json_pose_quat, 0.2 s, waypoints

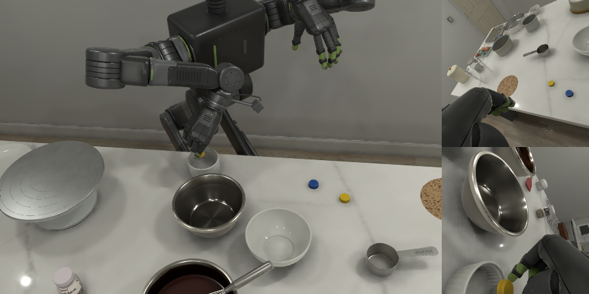R 363 -308 84, -31 -26 -92, 57 -82 4, 15, tips 18 19 125, 16 57 127, 5 40 64, -10 38 59, -22 38 54. L 436 21 282, 0 0 -100, -100 0 0, 96, tips 15 12 123, 21 -106 124, 4 -106 125, -13 -107 122, -28 -104 102. Camera 1150 -657 884, -65 35 -68, 55 83 -11
{"right": {"position": [0.363, -0.308, 0.084], "rotation": [0.078, 0.935, 0.289, -0.189], "gripper": 0.015, "thumb": [0.018, 0.019, 0.125], "index": [0.016, 0.057, 0.127], "middle": [0.005, 0.040, 0.064], "ring": [-0.010, 0.038, 0.059], "little": [-0.022, 0.038, 0.054]}, "left": {"position": [0.436, 0.021, 0.282], "rotation": [0.000, 0.707, -0.707, -0.001], "gripper": 0.096, "thumb": [0.015, 0.012, 0.123], "index": [0.021, -0.106, 0.124], "middle": [0.004, -0.106, 0.125], "ring": [-0.013, -0.107, 0.122], "little": [-0.028, -0.104, 0.102]}}

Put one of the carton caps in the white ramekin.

{"right": {"position": [0.350, -0.317, 0.074], "rotation": [0.077, 0.936, 0.284, -0.192], "gripper": 0.001, "thumb": [0.018, 0.022, 0.125], "index": [0.016, 0.055, 0.127], "middle": [0.005, 0.040, 0.065], "little": [-0.022, 0.037, 0.054]}}
